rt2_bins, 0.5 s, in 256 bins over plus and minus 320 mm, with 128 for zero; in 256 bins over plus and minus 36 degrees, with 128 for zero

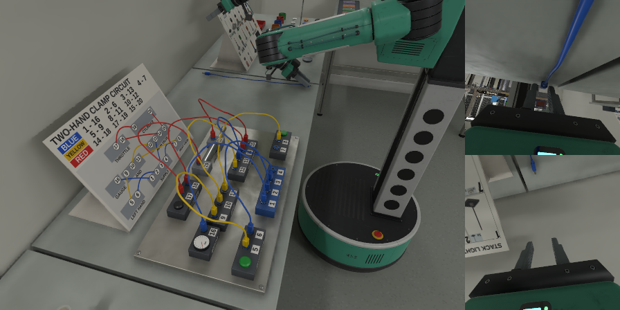R 790 -53 270, 81 1 -59, -1 100 0, 39. L 360 -78 20, -81 -4 -58, 6 -100 0, 23. Base. Camera 251 1239 684, 25 -72 -65, -95 -32 -1

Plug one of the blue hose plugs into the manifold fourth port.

0 128 128 128 128 128 128 165 128 128 127 128 128 128 202 128 128 128
